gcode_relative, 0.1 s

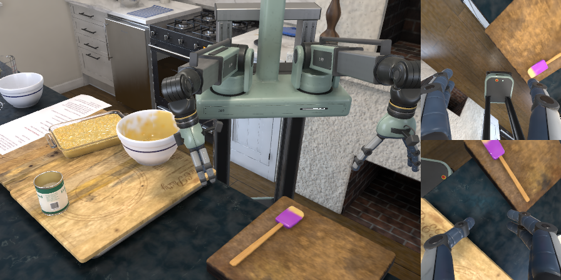R 625 -285 176, 18 28 -94, 97 10 21, 57, tips 0 -38 146, 12 37 147, -12 37 147. L 683 170 230, 0 0 -100, 0 -100 0, 126, tips 0 75 145, 12 -74 147, -12 -74 147. Camera 1475 -315 805, -85 4 -52, 5 100 0

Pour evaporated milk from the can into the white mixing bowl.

T1 G91 G1 X-6.0 Y-15.5 Z3.8 A1.9 B-0.6 C-3.6 S68.7
T1 M100 (thumb) 0.0 -4.0 0.0
T1 M100 (index) 0.0 3.9 0.0
T1 M100 (middle) 0.0 3.9 0.0
